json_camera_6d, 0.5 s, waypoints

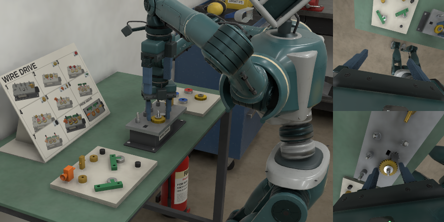R -28 17 1703, -3 91 41, 96 -8 25, 57. L -23 -77 1313, -3 91 41, 42 -37 83, 110. Base. Camera 791, 3 -91 -41
{"right": {"position": [-0.028, 0.017, 1.703], "rotation": [-0.262, -0.406, 0.876, 0.965, -0.085, 0.249], "gripper": 0.057}, "left": {"position": [-0.023, -0.077, 1.313], "rotation": [-0.909, -0.192, 0.369, 0.415, -0.365, 0.833], "gripper": 0.110}, "base": [0.000, 0.000, 0.000]}

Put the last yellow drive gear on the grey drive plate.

{"right": {"position": [-0.002, -0.047, 1.728], "rotation": [-0.267, -0.405, 0.875, 0.964, -0.090, 0.252], "gripper": 0.062}, "left": {"position": [-0.023, -0.077, 1.312], "rotation": [-0.909, -0.193, 0.368, 0.415, -0.364, 0.834], "gripper": 0.110}, "base": [0.000, 0.000, 0.000]}
